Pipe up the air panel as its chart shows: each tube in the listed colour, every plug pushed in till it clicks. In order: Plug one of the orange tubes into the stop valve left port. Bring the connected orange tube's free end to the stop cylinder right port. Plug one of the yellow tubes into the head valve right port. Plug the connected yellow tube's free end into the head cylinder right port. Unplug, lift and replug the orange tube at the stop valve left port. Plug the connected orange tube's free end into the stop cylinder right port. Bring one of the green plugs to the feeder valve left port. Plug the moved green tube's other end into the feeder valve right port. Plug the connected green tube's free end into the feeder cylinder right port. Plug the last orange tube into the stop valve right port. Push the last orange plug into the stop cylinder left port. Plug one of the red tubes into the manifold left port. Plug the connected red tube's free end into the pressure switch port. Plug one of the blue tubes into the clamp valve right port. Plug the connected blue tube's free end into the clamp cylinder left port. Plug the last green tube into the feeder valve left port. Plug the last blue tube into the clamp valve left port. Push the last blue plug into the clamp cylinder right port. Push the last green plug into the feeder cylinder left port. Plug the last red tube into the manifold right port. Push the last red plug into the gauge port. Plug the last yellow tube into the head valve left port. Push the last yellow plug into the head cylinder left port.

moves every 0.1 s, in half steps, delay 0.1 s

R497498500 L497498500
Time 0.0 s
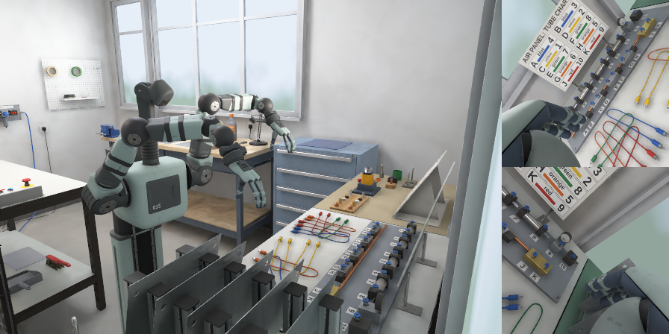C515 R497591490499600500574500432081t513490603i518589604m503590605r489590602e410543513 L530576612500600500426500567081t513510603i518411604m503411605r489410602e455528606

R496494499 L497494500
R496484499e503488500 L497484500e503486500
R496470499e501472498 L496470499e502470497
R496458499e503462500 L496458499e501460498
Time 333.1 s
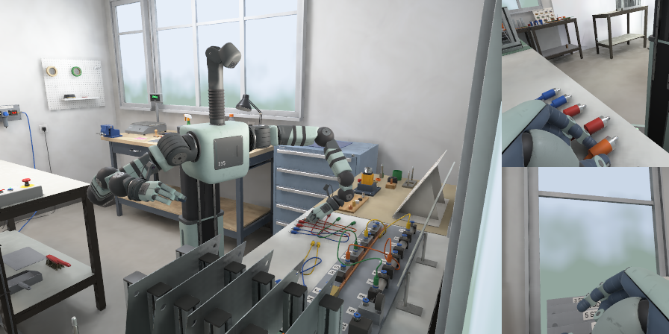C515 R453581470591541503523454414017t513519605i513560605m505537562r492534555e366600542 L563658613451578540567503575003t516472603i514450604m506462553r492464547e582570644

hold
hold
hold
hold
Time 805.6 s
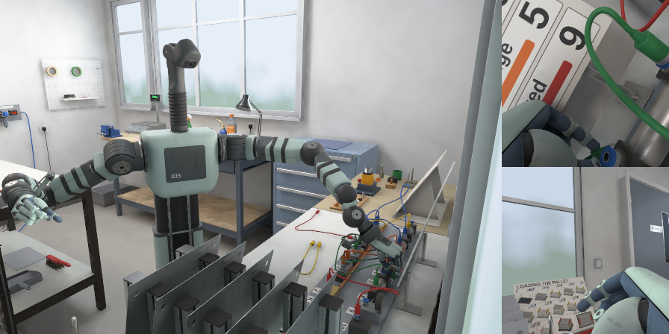C515 R383582438588541477498455411017t512519605i513560605m505537562r492534555e320602532 L606645485527596497428522566003t511472605i515452606m506462553r492464547e554570561

L481456498523504483500m500501502
L484468501522504481500
L490482500519504485500
L494492501518504486500
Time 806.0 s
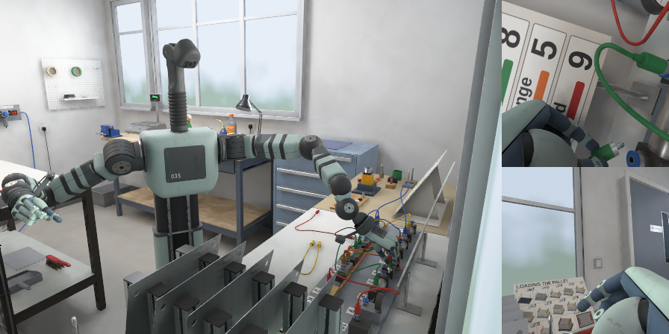C515 R383582438588541477498455411017t512519605i513560605m505537562r492534555e320602532 L603636485541590513433519572002t511472605i514452606m506463554r492464548e552564556

L494494501517502488500
L493494500521502486500
L491496498525504481500e482506461
L488496499527506478500e482508458
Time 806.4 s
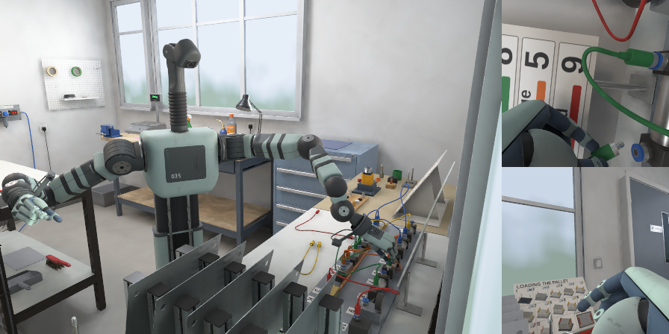C515 R383582438588541477498455411017t512519605i513560605m505537562r492534555e320602532 L602635485549584524436516575002t511472605i514452606m506463555r492464548e550563551

L486498499530506477500e474508455
L487498497530506477500e472512454
L487498497530506477500
L488502499530504477500
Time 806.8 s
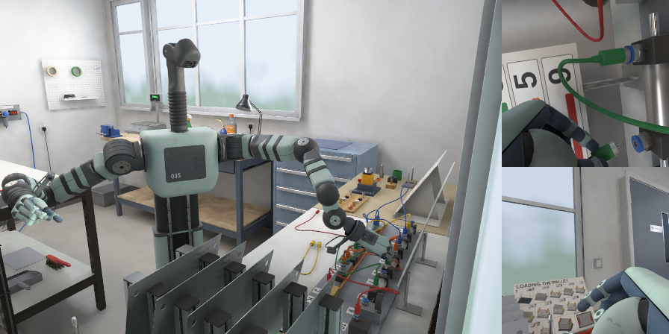C515 R383582438588541477498455411017t512519605i513560605m505537562r492534555e320602532 L600634484563568538442509581002t511472605i514452606m506463555r492464548e545565542

R500498503 L490506500530504477500
L492506501523504483500
hold
hold
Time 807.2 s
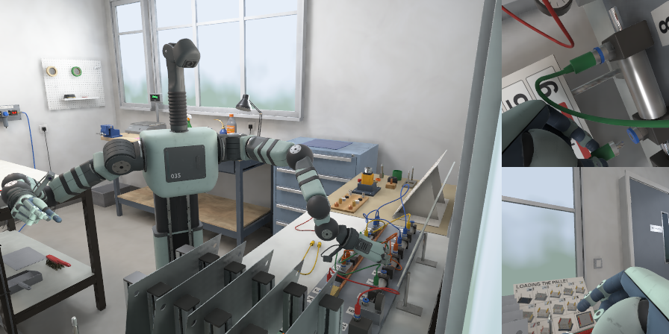C515 R383582438588541477498455411017t512519605i513560605m505537562r492534555e320602532 L598634484574547548446500584002t511472605i514452606m506463555r492464548e538569533

hold
L500500503
hold
L502502504
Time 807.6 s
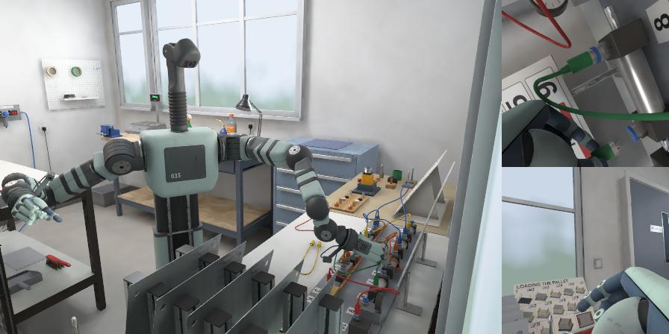C515 R383582438588541477498455411017t512519605i513560605m505537562r492534555e320602532 L598634484574547548446500584002t511472605i514452606m506463555r492464548e538569534

hold
hold
L500498503
hold
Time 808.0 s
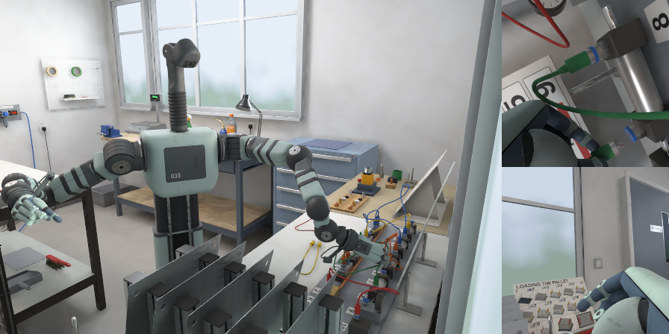C515 R383582438588541477498455411017t512519605i513560605m505537562r492534555e320602532 L599634484574547548446500584002t511472605i514452606m506463555r492464548e538569534

L502498504
L508502516498494496500t502492498i501507498m500500501r500501501
L514508531494488491500m500500502
L517516541493484490500r500501502
L516522542493484492500i500507498
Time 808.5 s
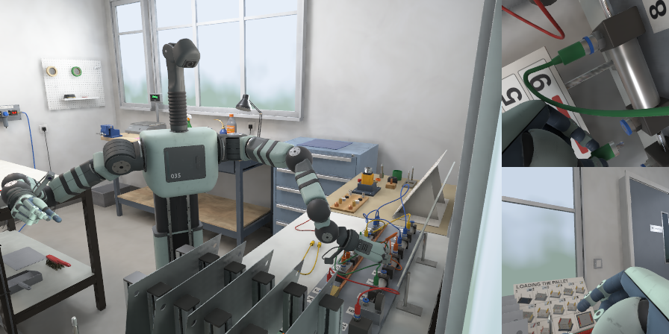C515 R383582438588541477498455411017t512519605i513560605m505537562r492534555e320602532 L601635488573545551441505581002t511472605i514451606m506463556r492465549e539572534

L513514530
L509504517
L507498510t501493498m500500501
hold
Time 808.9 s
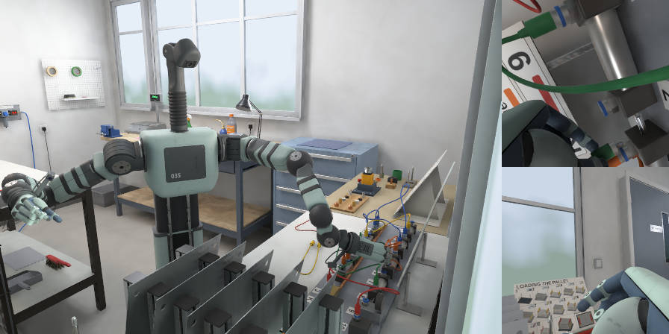C515 R383582438588541477498455411017t512519605i513560605m505537562r492534555e320602532 L603638494571545554437508577002t512472605i513451606m506463557r492465550e540573535

L502500504r500500501
Lm500500501
Li501506498
L500498503
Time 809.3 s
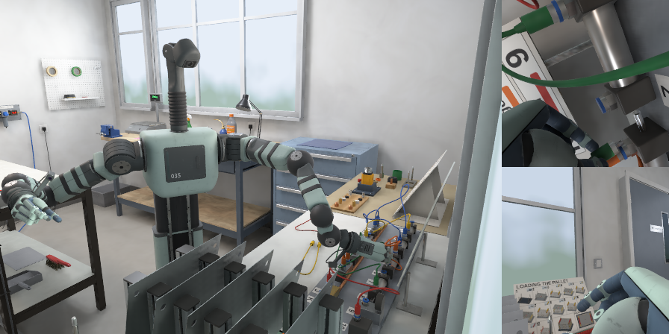C515 R383582438588541477498455411017t512519605i513560605m505537562r492534555e320602532 L604638494571545554437508577003t512472605i513451606m506463557r492465551e540573535

Lr500500501
Lt501494498
L500498503
L500496503m500500501
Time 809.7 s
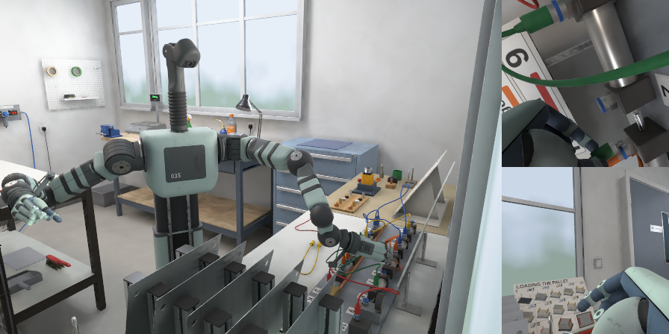C515 R383582438588541477498455411017t512519605i513560605m505537562r492534555e320602532 L604638494571545554437508577003t512472605i513451606m506463558r492465552e540573535

hold
hold
hold
Lt501494499
Li501505499
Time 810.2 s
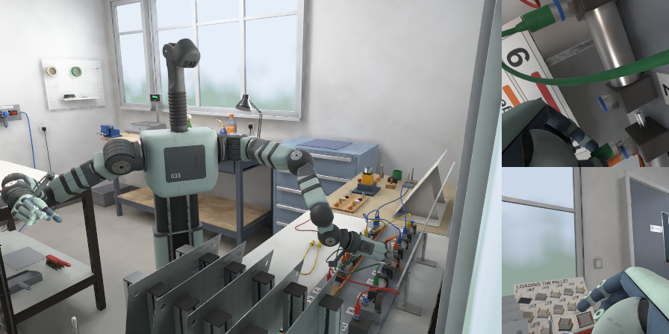C515 R383582438588541477498455411017t512519605i513560605m505537562r492534555e320602532 L604638494571545554437508577003t512473605i513451606m506463559r492465552e540573535

L502500504r500500501
Lm500500501
Lt501495499
hold
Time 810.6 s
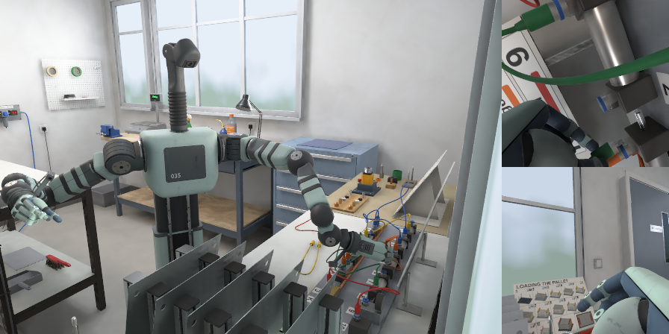C515 R383582438588541477498455411017t512519605i513560605m505537562r492534555e320602532 L604638494571545554437508577003t512472605i513451606m506463559r492465553e540573536

hold
hold
hold
L501498506
Lr500501501
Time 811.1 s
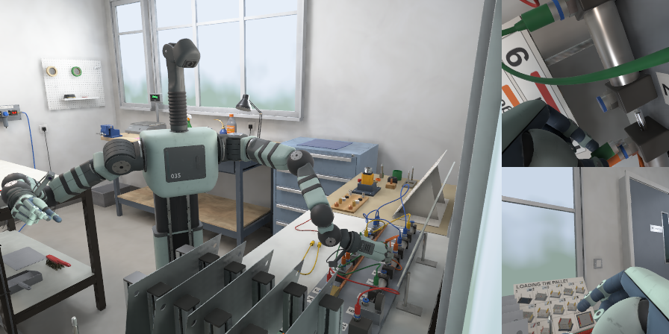C515 R383582438588541477498455411017t512519605i513560605m505537562r492534555e320602532 L604638494571545554437508577003t512473605i514451606m506463560r492465553e540573536

hold
Lm500500501
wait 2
L500500503
L502502504
hold
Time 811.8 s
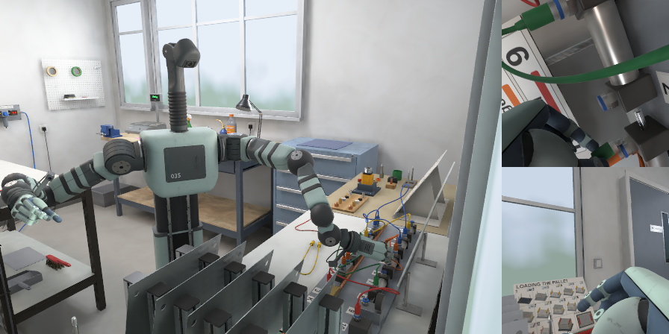C515 R383582438588541477498455411017t512519605i513560605m505537562r492534555e320602532 L604638494571545554437508577003t512473605i514451606m506463561r492466554e540573536

hold
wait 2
L502500504
hold
hold
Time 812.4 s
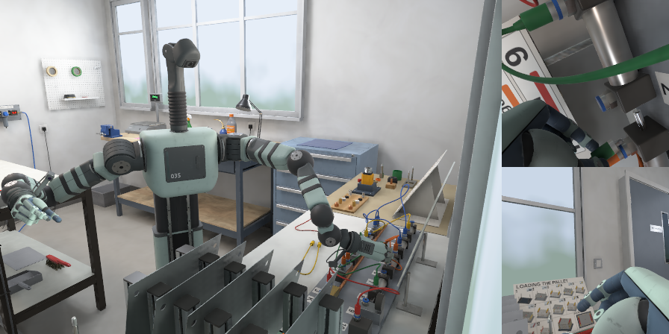C515 R383582438588541477498455411017t512519605i513560605m505537562r492534555e320602532 L604638494571545554437508577003t512473605i514451606m506463561r492466554e540573536

hold
L504500505
hold
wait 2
L504500505
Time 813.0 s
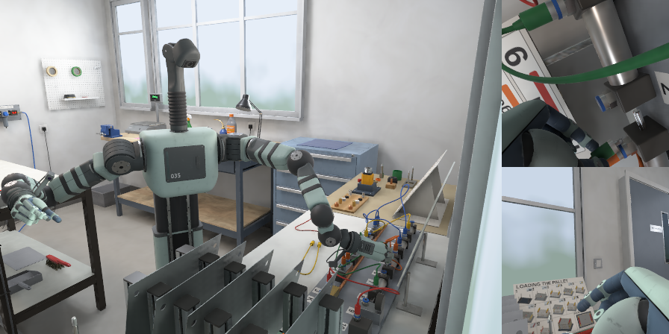C515 R383582438588541477498455411017t512519605i513560605m505537562r492534555e320602532 L604638494571545554437508577003t512473605i514451606m506463561r492466554e540573536

hold
hold
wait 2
L505500506
hold
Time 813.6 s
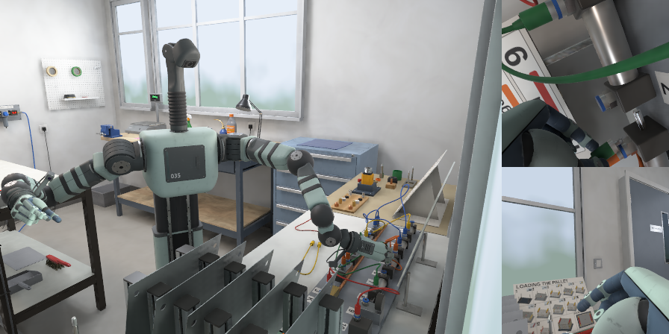C515 R383582438588541477498455411017t512519605i513560605m505537562r492534555e320602532 L604638494571545554437508577003t512473605i514451606m506463561r492466554e540573536

hold
hold
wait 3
L505500506
hold
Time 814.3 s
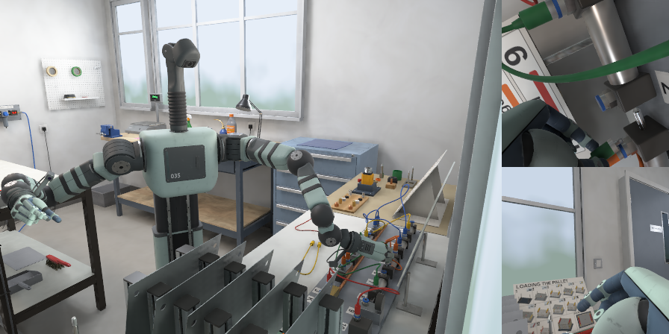C515 R383582438588541477498455411017t512519605i513560605m505537562r492534555e320602532 L604638495571545554437508577003t512473605i514451606m506463561r492466554e540573536

hold
hold
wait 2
L504500508
L507500508
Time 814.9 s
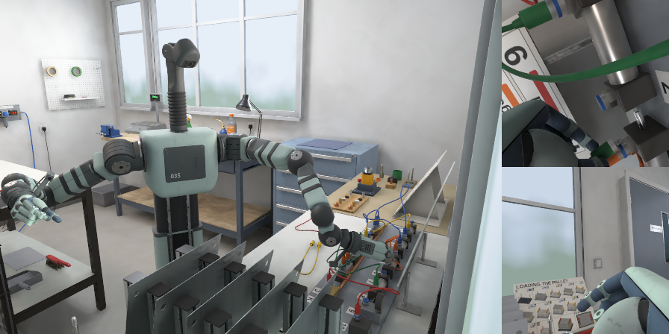C515 R383582438588541477498455411017t512519605i513560605m505537562r492534555e320602532 L604638495571545554437508577003t512473605i514451606m506463561r492466554e540573536

L507500508
hold
hold
hold
hold
